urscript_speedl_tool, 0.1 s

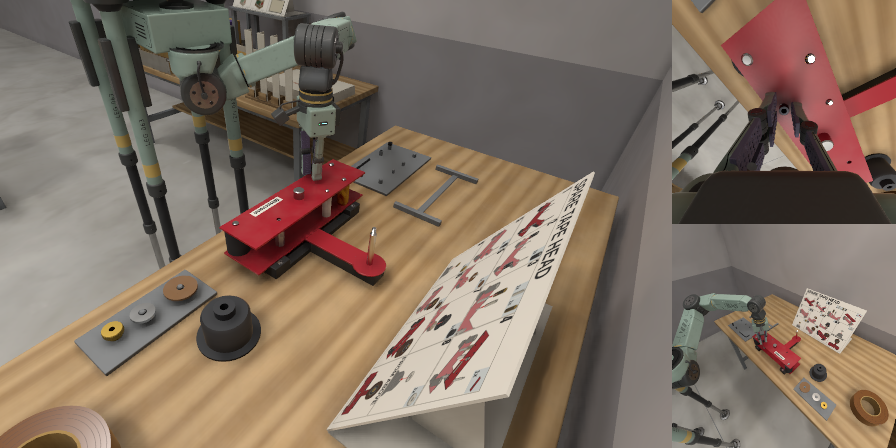R -26 410 723, 0 100 1, 38 1 -92, 19. Base. Camera 522, 3 61 79, 100 -5 0

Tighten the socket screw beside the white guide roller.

speedl(in_tool([0.003, -0.003, 0.000, 0.00, -0.08, -1.15]), a=5)
rq_move(215)
set_base([0.000, 0.000, 0.00])
